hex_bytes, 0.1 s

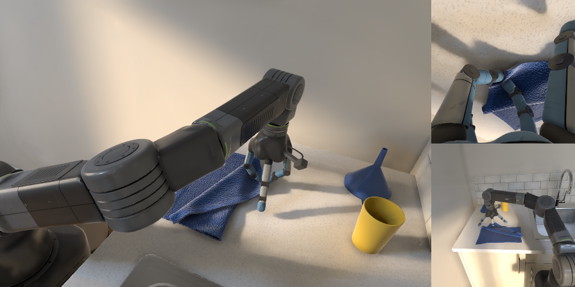R 151 491 552, 0 100 0, -98 0 20, 2, tips 0 -10 140, 106 0 137, 0 8 138, -109 0 133. Camera 1414, 3 57 82, 100 -5 0

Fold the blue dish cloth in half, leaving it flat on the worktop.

7FF820801800800800FFF8008008007F680080C800800800815800812
